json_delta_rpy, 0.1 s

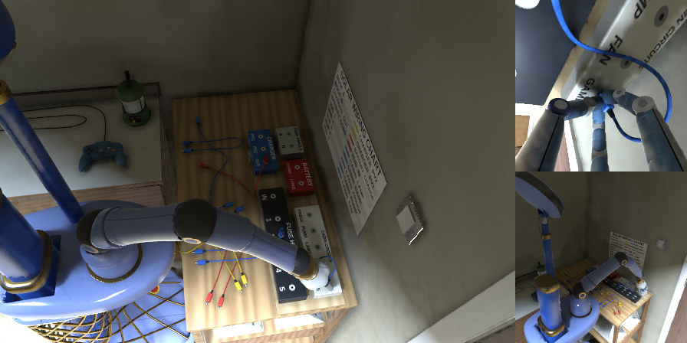R 673 -133 845, 47 3 -88, 88 6 47, 3, tips 0 -4 141, 12 3 145, -12 3 145. Base. Camera 350 -536 2098, 12 55 -83, 99 -15 4

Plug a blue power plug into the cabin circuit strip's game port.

{"arm": {"position": {"x": 0.0, "y": 0.0, "z": -3.0}, "rotation": {"roll": 0.0, "pitch": 0.0, "yaw": -0.5}, "grip": 0.00, "thumb": {"thumb_x": 0.0, "thumb_y": -2.2, "thumb_z": 1.8}, "index": {"index_x": 11.0, "index_y": 3.0, "index_z": 8.0}, "middle": {"middle_x": -11.0, "middle_y": 4.0, "middle_z": 8.0}}}
